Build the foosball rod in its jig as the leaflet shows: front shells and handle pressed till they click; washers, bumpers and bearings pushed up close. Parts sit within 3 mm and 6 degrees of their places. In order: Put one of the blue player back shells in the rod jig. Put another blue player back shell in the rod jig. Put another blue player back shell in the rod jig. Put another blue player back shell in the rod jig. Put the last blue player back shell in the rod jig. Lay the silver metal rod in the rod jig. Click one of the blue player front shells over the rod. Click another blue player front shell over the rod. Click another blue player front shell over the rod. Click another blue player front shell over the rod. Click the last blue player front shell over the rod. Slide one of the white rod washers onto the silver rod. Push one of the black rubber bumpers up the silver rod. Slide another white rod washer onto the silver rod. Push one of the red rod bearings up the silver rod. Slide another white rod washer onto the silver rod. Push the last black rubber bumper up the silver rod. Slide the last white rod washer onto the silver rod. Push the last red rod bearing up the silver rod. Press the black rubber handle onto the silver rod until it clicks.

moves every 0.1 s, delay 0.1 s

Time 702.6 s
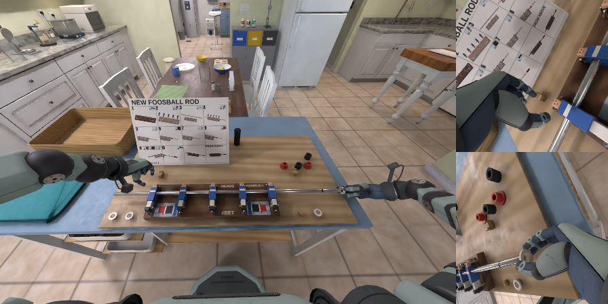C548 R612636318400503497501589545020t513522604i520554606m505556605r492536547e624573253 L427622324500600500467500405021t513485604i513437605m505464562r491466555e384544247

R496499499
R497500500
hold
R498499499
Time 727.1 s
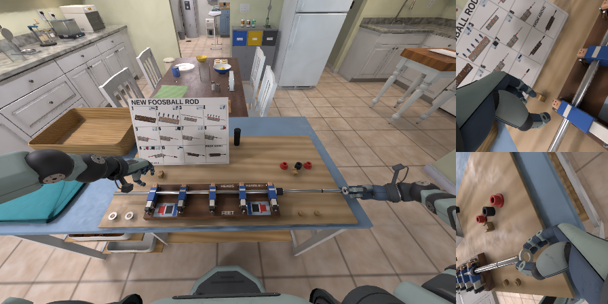C548 R614636318400501499501589546021t513522604i520555606m505556605r491536547e625575252 L427622324500600500467500405021t513485604i513437605m505464562r491466555e384544247

R489499498
R491499498
R494499499
R496499499
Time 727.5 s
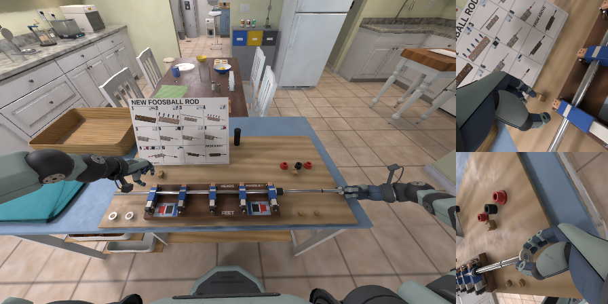C548 R610636318400502500501589546021t513522604i520555606m505556605r491536547e625572251 L427622324500600500467500405021t513485604i513437605m505464562r491466555e384544247

R497499500
hold
hold
R499498499
R498498498
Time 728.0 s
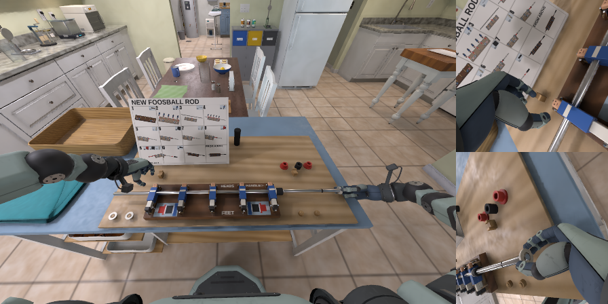C548 R610636318400502500501589546021t513522604i520555606m505556605r491536547e625572251 L427622324500600500467500405021t513485604i513437605m505464562r491466555e384544247

R498498497
R498499497
hold
R498499499
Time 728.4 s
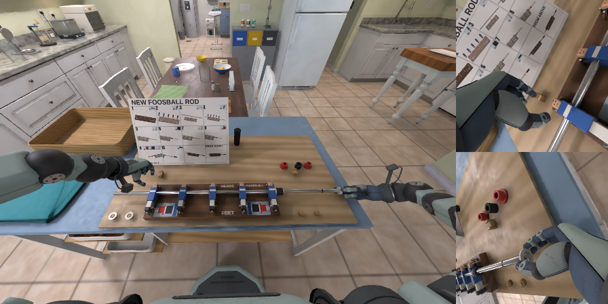C548 R609636318400502500502589546021t513522604i520555606m505556605r491536547e625572250 L427622324500600500467500405021t513485604i513437605m505464562r491466555e384544247

R497499499
hold
R499499499
hold
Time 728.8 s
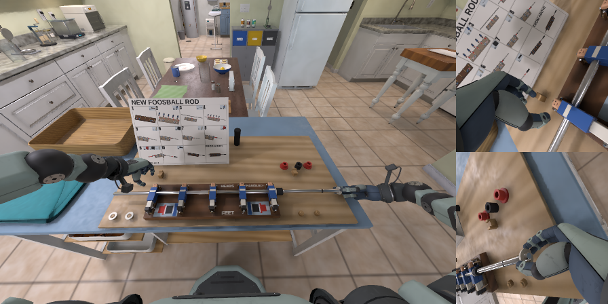C548 R609636318400502500501589546021t513522604i520555606m505556605r491536547e625572251 L427622324500600500467500405021t513485604i513437605m505464562r491466555e384544247

hold
R496499499
R493499499
R492498499
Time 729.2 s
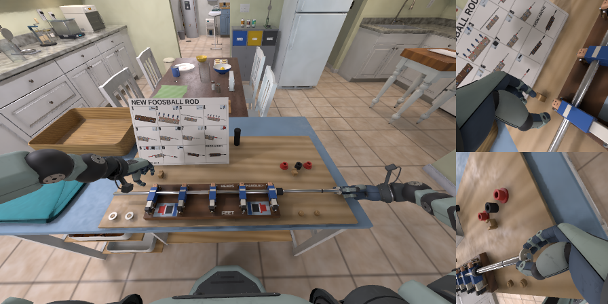C548 R608636318400502500501589546021t513522604i520555606m505556605r491536547e625571251 L427622324500600500467500405021t513485604i513437605m505464562r491466555e384544247

R493498499t500508498i500495498m500495498
R496499498t500503500i500498500m500498500
R499499499t500499500i500501500m500501500
R501499499
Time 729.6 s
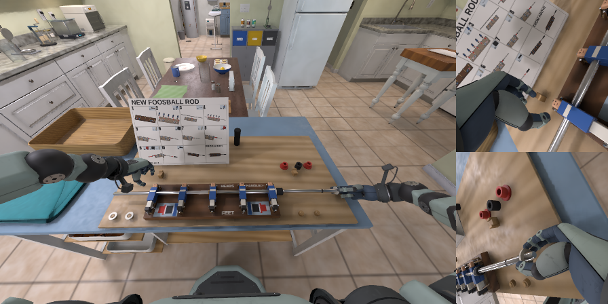C548 R606636318400502500502589546022t513521605i520555606m505557606r491536547e625570250 L427622324500600500467500405021t513485604i513437605m505464562r491466555e384544247

R501499499i500501500m500501500
R503499499t500499500i500501500m500501500
R507498499t500497500i500504500m500503500
R512494498t500493500i500508500m500507500r500499502
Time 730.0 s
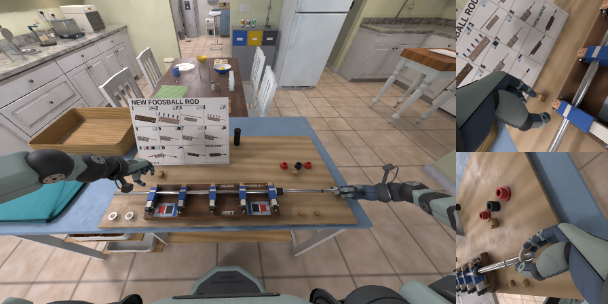C548 R608636318400502500502589546025t513520605i520556606m505558606r491536547e625571251 L427622324500600500467500405021t513485604i513437605m505464562r491466555e384544247

R515489499i500508500r500498505
R514483499t500496500r500498506
R512479499t500499500r500499505
R507478499r500500504
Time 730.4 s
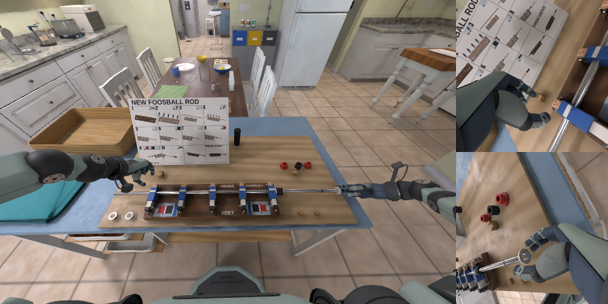C548 R613632318400502500502589546038t512514605i520564606m505565606r491534551e625571250 L427622324500600500467500405021t513485604i513437605m505464562r491466555e384544247

R502482499
R499489499
hold
hold
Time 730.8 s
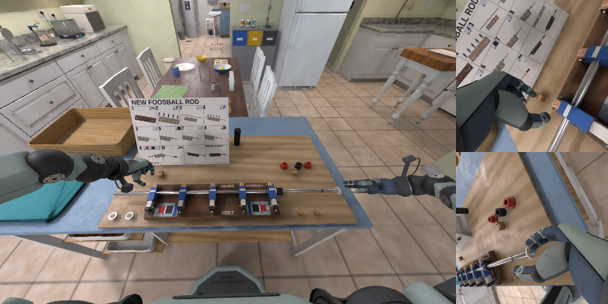C548 R615625318400502500502589546038t512514605i520565606m505565606r491534555e625568249 L427622324500600500467500405021t513485604i513437605m505464562r491466555e384544247

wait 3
Rt500498500i499503500m500496498
Rt500490501i497511501m499485489
Rt500482500i496518500m499474473
Rt500479499i494518499m500476466
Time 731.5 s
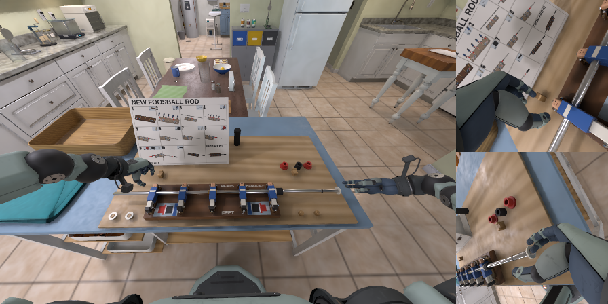C548 R615625318400502500502589546044t512506606i518575607m504550595r491534555e625568249 L427622324500600500467500405021t513485604i513437605m505464562r491466555e384544247

Rt500484498i495514497m501486471
Rm501496482
hold
Rm500500496
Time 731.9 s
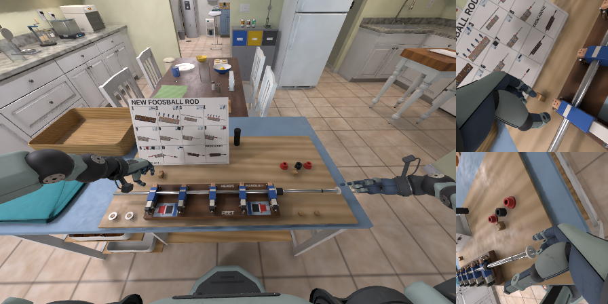C548 R615625318400502500502589546059t512490603i513588604m505536564r491534555e625568249 L427622324500600500467500405021t513485604i513437605m505464562r491466555e384544247

hold
Rt500503501i500499500m500500499
R498499502502499497500t500507501i500496501
R495500507505497494500t500510498i500493500
R491501515510495488500t500512492i500492495
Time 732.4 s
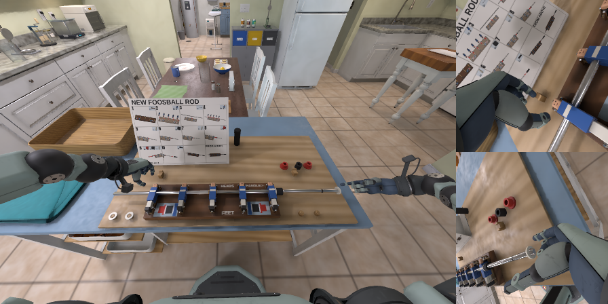C548 R615625319400505499504588548053t512494604i513583606m505536563r491534555e624567251 L427622324500600500467500405021t513485604i513437605m505464562r491466555e384544247

R486502524515493481500t500511488i500491490
R482503530520491474500t501510488i500491487
R479504535523489471500t501509492i500491490
R478504537525488469500t500504496i500491494
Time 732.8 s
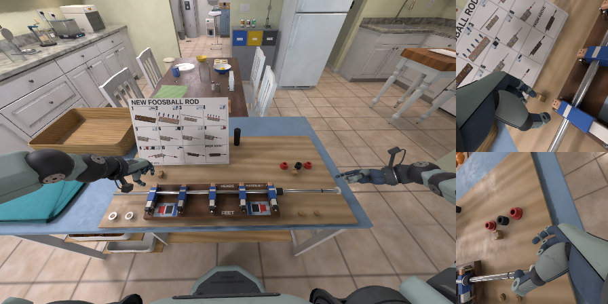C548 R609628330407535492521570568032t513509593i513571595m505536563r491534555e618556259 L427622324500600500467500405021t513485604i513437605m505464562r491466555e384544247

R477506537525488469500t500503499i500497498
R478506536524489469500t500504500i500497500
R478507534524490470500t500502500i500499500
R480509529521491474500t500504499i500496499m500500498r500500499
